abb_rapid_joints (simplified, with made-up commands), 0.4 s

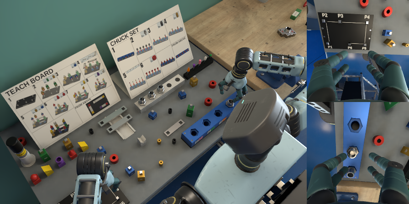R joints 61 97 -63 131 91 -86 28, 335 -357 110, 0 0 -100, 99 13 0, 48, tips 18 -32 131, 19 32 131, -19 32 131, -19 -32 131. L joints 34 108 -21 138 -70 89 -49, 304 330 192, 0 0 -100, 3 -100 0, 44, tips 19 30 131, 19 -30 131, -19 -30 131, -19 30 131. Torso joints 725. Base. Camera -24 393 1119, 44 -37 -82, -64 -77 0
T_ROB_R: MoveAbsJ [60.9,96.7,-62.8,131.5,91.4,-86.3,28.1], v10, fine, tool0;
T_ROB_R: g_MoveTo 48.5;
T_ROB_R: Set_thumb [18.1,-32.3,130.6];
T_ROB_R: Set_index [18.6,32.4,131.1];
T_ROB_R: Set_middle [-18.6,32.0,131.2];
T_ROB_R: Set_ring [-18.6,-32.0,131.2];
T_ROB_L: MoveAbsJ [34.1,107.8,-21.0,137.5,-69.7,88.6,-49.1], v10, fine, tool0;
T_ROB_L: g_MoveTo 43.9;
T_ROB_L: Set_thumb [18.6,30.1,131.3];
T_ROB_L: Set_index [18.6,-30.0,131.1];
T_ROB_L: Set_middle [-18.6,-30.0,131.1];
T_ROB_L: Set_ring [-18.6,30.0,131.1];
Set_torso [724.7];
Set_base [0.0,0.0,0.0];

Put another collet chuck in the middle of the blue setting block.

T_ROB_R: MoveAbsJ [65.0,69.0,-61.0,116.1,84.1,-98.9,37.0], v300, fine, tool0;
T_ROB_R: g_MoveTo 48.7;
T_ROB_R: Set_thumb [18.1,-32.2,130.6];
T_ROB_R: Set_index [18.6,32.6,131.4];
T_ROB_R: Set_middle [-18.6,32.1,131.1];
T_ROB_R: Set_ring [-18.6,-32.1,131.1];
T_ROB_L: MoveAbsJ [34.3,108.1,-21.4,137.7,-69.7,88.2,-49.2], v10, fine, tool0;
T_ROB_L: g_MoveTo 44.2;
T_ROB_L: Set_thumb [18.6,30.2,130.8];
T_ROB_L: Set_index [18.6,-30.3,131.4];
T_ROB_L: Set_middle [-18.6,-30.3,131.4];
T_ROB_L: Set_ring [-18.6,30.3,131.4];
Set_torso [725.8];
Set_base [-0.1,0.0,0.0];
